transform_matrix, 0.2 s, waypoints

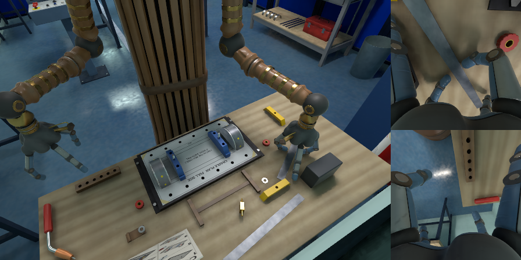R 300 -520 151, 0 0 -100, 76 -64 0, 149, tips 0 -84 179, 144 0 159, 0 85 179, -146 0 158. L 433 439 7, 0 0 -100, -48 -88 0, 43, tips 0 32 163, 145 0 158, 0 -31 163, -144 0 159. Base. Camera 885 -69 813, -65 11 -75, 23 97 -6
right matrix: 0.644 0.765 0.003 0.300 0.765 -0.644 0.001 -0.520 0.003 0.001 -1.000 0.151; gripper: 0.149; thumb: 0.000 -0.084 0.179; index: 0.144 0.000 0.159; middle: 0.000 0.085 0.179; ring: -0.146 0.000 0.158
left matrix: 0.880 -0.476 -0.003 0.433 -0.476 -0.880 -0.002 0.439 -0.001 0.003 -1.000 0.007; gripper: 0.043; thumb: 0.000 0.032 0.163; index: 0.145 0.000 0.158; middle: 0.000 -0.031 0.163; ring: -0.144 0.000 0.159
base: 0.000 0.000 0.000

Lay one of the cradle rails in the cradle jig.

right gripper: 0.150; index: 0.147 0.000 0.157; ring: -0.145 0.000 0.158
left matrix: 0.880 -0.476 0.000 0.433 -0.476 -0.880 -0.002 0.439 0.000 0.002 -1.000 0.005; gripper: 0.044; index: 0.147 0.000 0.157; middle: 0.000 -0.032 0.163; ring: -0.146 0.000 0.158
